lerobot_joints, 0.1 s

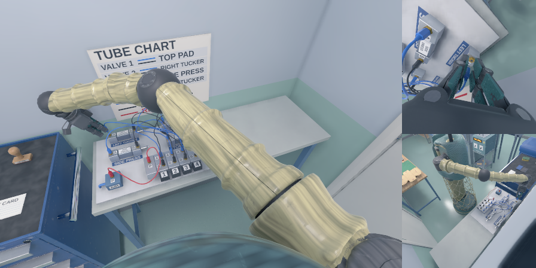R joints 93 -15 62 48 -88 -86 128, 869 229 115, 17 -39 -91, 91 41 -1, 14. Torso joints 765. Base. Head -18 47. Camera 126 -25 763, 65 -21 -73, -31 -95 0
{"j1.pos": 92.9, "j2.pos": -15.2, "j3.pos": 61.6, "j4.pos": 48.1, "j5.pos": -87.7, "j6.pos": -86.2, "j7.pos": 128.5, "grip.pos": 12, "t1.pos": 764.9, "forward.pos": 0.0, "left.pos": 0.0, "turn_left.pos": 0.0, "pan.pos": -18.0, "tilt.pos": 47.0}

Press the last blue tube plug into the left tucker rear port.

{"j1.pos": 92.2, "j2.pos": -15.7, "j3.pos": 61.2, "j4.pos": 46.6, "j5.pos": -87.7, "j6.pos": -85.9, "j7.pos": 127.7, "grip.pos": 0, "t1.pos": 764.8, "forward.pos": 0.0, "left.pos": 0.0, "turn_left.pos": 0.0, "pan.pos": -18.0, "tilt.pos": 47.0}
